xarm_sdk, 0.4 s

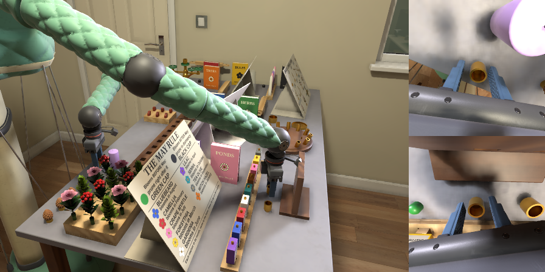R 816 -694 25, 0 0 -100, -43 -90 0, 44. L 255 -238 23, 0 0 -100, -43 -90 0, 44. Base. Camera 208 -1458 750, 36 81 -47, 92 -40 0
right.set_servo_cartesian([816.3, -693.8, 24.8, 179.9, 0.1, -25.6])
right.set_gripper_position(338)
left.set_servo_cartesian([255.1, -238.3, 22.9, 179.9, -0.1, -25.3])
left.set_gripper_position(341)
base.move(0.0, 0.0, 0.0)

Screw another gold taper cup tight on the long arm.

right.set_servo_cartesian([816.6, -694.6, 24.1, 180.0, 0.2, -25.6])
right.set_gripper_position(129)
left.set_servo_cartesian([255.4, -238.1, 22.9, 179.9, 0.0, -25.8])
left.set_gripper_position(133)
base.move(0.1, 0.0, 0.0)
